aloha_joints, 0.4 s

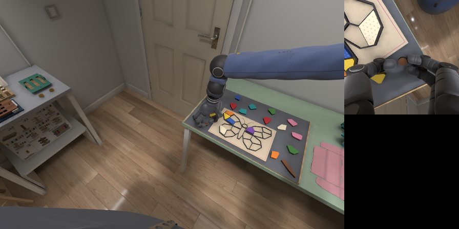R joints 95 10 -112 96 -67 2 45, 709 95 21, 0 1 -100, -66 75 1, 24, tips 0 -24 158, 15 23 160, -15 23 160. Torso joints 681. Camera 129 31 715, 60 29 -75, 43 -90 0
[1.655, 0.172, -1.963, 1.684, -1.178, 0.034, 0.786, 0.16, 0.000, -0.024, 0.158, 0.015, 0.023, 0.160, -0.015, 0.023, 0.160, 0.681]

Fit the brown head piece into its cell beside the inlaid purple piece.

[1.648, 0.170, -1.966, 1.679, -1.174, 0.027, 0.784, 0.14, 0.000, -0.022, 0.158, 0.015, 0.020, 0.160, -0.015, 0.021, 0.159, 0.681]
